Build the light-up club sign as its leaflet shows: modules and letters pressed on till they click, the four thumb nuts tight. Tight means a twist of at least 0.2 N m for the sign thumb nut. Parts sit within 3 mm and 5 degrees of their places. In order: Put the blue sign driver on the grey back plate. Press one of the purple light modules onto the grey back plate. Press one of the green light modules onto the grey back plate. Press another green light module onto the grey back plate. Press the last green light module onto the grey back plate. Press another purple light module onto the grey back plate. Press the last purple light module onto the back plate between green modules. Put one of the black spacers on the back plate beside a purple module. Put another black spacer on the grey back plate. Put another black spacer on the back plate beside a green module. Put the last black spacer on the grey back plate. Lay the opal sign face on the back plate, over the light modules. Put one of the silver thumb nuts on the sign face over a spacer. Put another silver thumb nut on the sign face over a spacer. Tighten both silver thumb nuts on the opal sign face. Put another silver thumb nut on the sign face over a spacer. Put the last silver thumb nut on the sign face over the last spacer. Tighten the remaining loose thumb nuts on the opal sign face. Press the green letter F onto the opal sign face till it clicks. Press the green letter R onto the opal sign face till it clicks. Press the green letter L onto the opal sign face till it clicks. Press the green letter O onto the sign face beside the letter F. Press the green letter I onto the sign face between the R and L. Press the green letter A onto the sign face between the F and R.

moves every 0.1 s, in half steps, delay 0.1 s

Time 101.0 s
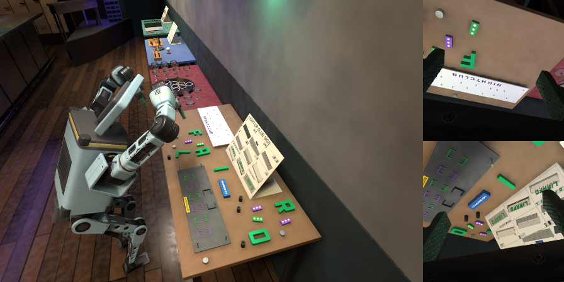C538 R445681517542589480541501591110e439643454 L382683584532594511467500594110e313670621

R500492500498506491500e487486505
R500494500
hold
R500500498500500498500
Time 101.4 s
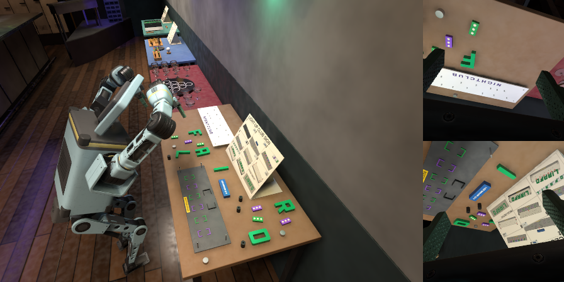C538 R445679517545587478543500590110e437641455 L382683584533594511467500594110e313670621

hold
hold
hold
R511510494500498502460 L508510491500504502460
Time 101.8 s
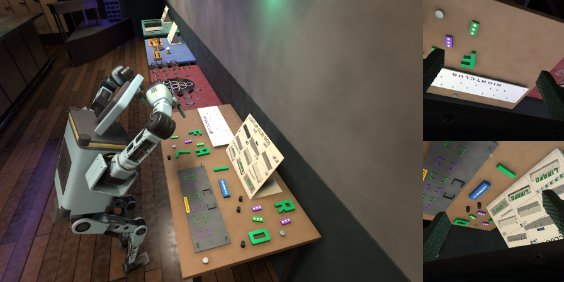C538 R445679517545586479543500590110e437641455 L382683584532594511467500594110e313670621

R523522486501496504460 L516522481500508502460
R540538476503492505460 L529536469499514504460
R550548467503488507460 L537546461499520506463
R554556464504482511469 L542554456498532508500
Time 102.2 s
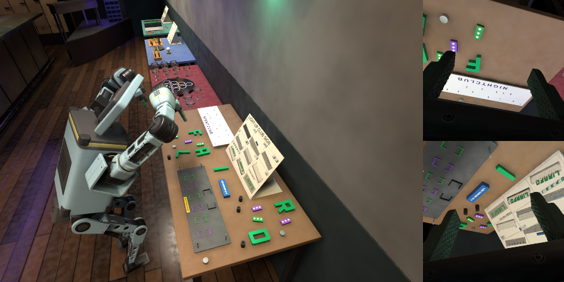C538 R451685513544588482539500592070e443647447 L387689579531595508475500597073e320672621

R554560464505476515500e535546432 L543558452498544508500
R554560464505472517500 L543560450498548510500
R554558464505472517500 L541560449500550512500e560522488
R557560463503472517500 L543560450500552510500
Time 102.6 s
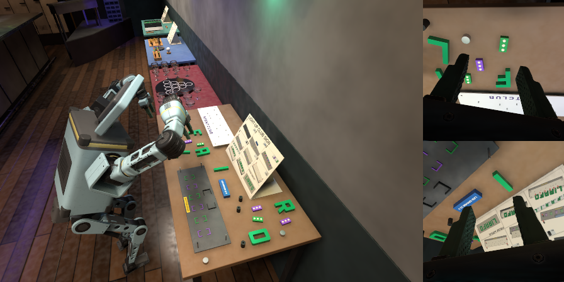C538 R463698506536593492521500598046e450658432 L396702568525597498508500600057e333677619

R555560462503472517500 L543558452502552511500
R555560462502472519500 L540560453504552511500
R555558462500472518500 L540560453504552509500
R553558462498472518500 L542558454506552509500
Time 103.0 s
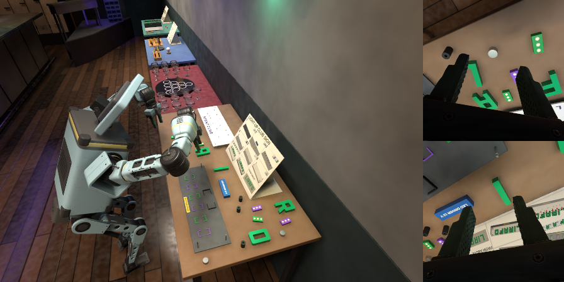C538 R476712497523597500500500600046e454670421 L406715557514599492546500589057e348684614

R553556462498472518500 L542558454506554509500
R555556460499472516500e503532478 L542558454509554508500e563520454
R553556460497472516500e503526486 L544558456509552506500e561518451
R553556460495472515500 L544556456509550506500e558518449
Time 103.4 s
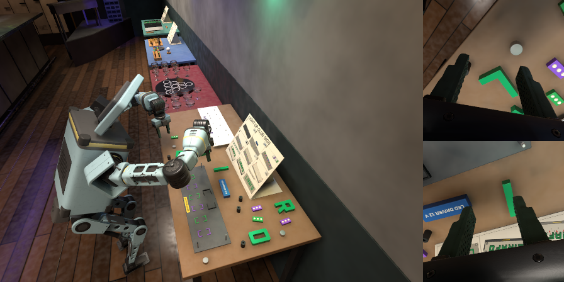C538 R489726488509600502476500597046e455677416 L416730546503600495581500559057e362689604

R553554460495474515500 L541556458509546506500
R546544467496482511500 L536546465506532501500
R534532476497490505500 L526532475502518500500
R517516487 L513514486502508500500
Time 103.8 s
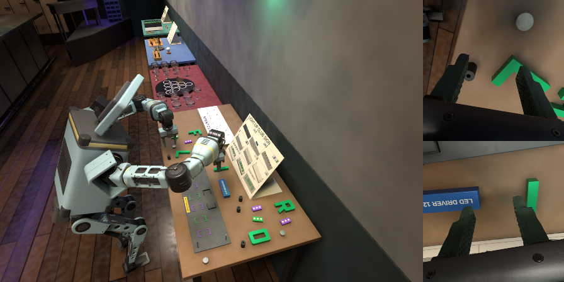C538 R499736480499600500462500593046e456682417 L424740538499600499593501537057e371693594

R505504497500498500500
R500500500 L500500500500500498500
hold
hold
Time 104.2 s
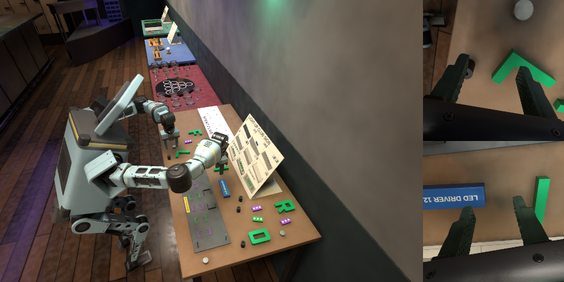C538 R500736480499600500462500592046e456683417 L424740537499600500593500536057e372693594

B501498499
B503494498
B505490498
B507486497
